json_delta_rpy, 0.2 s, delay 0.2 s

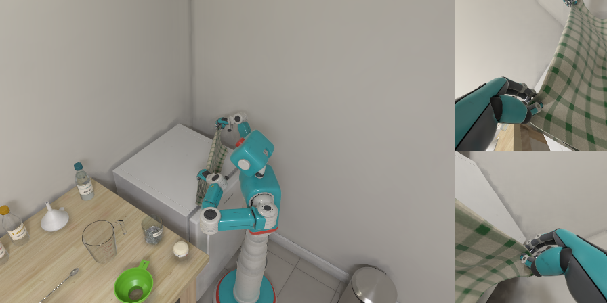R 114 -545 166, 26 -19 -95, 76 -56 32, 3, tips 10 27 80, 14 39 82, 3 41 82, -9 38 80, -18 37 72. L 247 -178 165, 19 -40 -90, -41 80 -44, 1, tips 12 -27 81, 14 -39 83, 2 -37 82, -8 -34 81, -18 -34 73. Camera 400 939 1322, -17 -73 -66, -98 18 5

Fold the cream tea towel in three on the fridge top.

{"right": {"position": {"x": 23.2, "y": -8.1, "z": -22.1}, "rotation": {"roll": -1.8, "pitch": -1.7, "yaw": -1.1}, "grip": 0.00}, "left": {"position": {"x": 23.9, "y": -8.9, "z": -21.5}, "rotation": {"roll": -1.7, "pitch": -1.2, "yaw": 2.3}, "grip": 0.00}}
